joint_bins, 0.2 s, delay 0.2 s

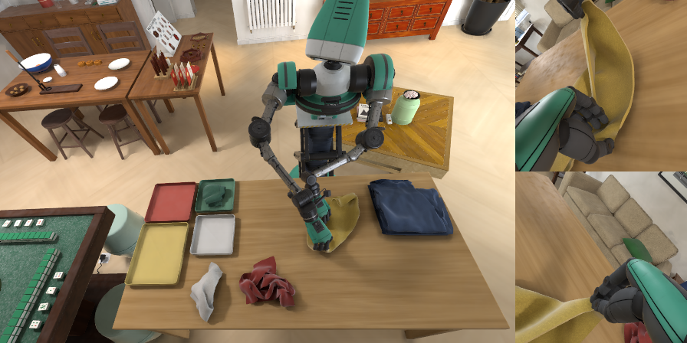R joints 83 28 -92 61 80 -34 6, 690 -101 130, 12 7 -99, 86 49 14, 0, tips 16 44 124, 22 48 124, 4 52 127, -13 47 122, -28 49 110. L joints 60 -8 -81 58 16 -87 97, 526 -96 17, 1 1 -100, -88 -47 -1, 22, tips 15 -27 125, 21 -64 126, 4 -64 125, -13 -64 122, -28 -64 109. Torso joints 287. Base. Camera 1069 -267 1108, -61 -8 -79, -1 100 -9

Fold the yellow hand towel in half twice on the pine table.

128 128 128 128 128 128 128 0 128 128 128 128 128 128 128 128 128 128 128 128 128 128 128 130 128 125 128 132 129 130 16 128 125 128 128 131 128 128 130 128 128 130 128 128 130 128 128 128 128 128
